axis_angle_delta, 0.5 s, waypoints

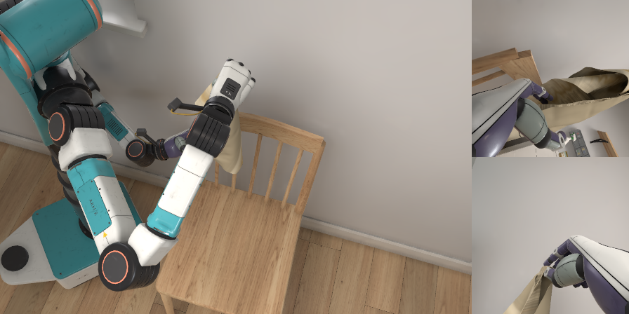R 402 -264 1218, 35 64 -68, 72 28 63, 0, tips 18 48 121, 23 61 122, 6 50 124, -8 29 64, -17 30 57. L 351 -241 890, 35 -81 47, -93 -34 11, 64, tips 15 -8 122, 23 -87 123, 6 -87 123, -9 -31 78, -18 -32 70. Camera 41 -901 2142, 26 41 -88, 88 -48 3

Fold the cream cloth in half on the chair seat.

right position: -0.1 0.3 0.0; thumb: 0.0 1.5 -0.8; index: -0.1 -0.6 -0.2; middle: -0.1 -1.1 -0.6; ring: 0.0 0.0 -0.1; little: 0.1 0.0 0.1
left gripper: 5.4; thumb: 0.0 -0.5 0.0; index: 0.0 0.5 0.0; middle: 0.0 0.5 0.0; ring: 0.0 0.0 0.0; little: 0.0 -0.1 0.0
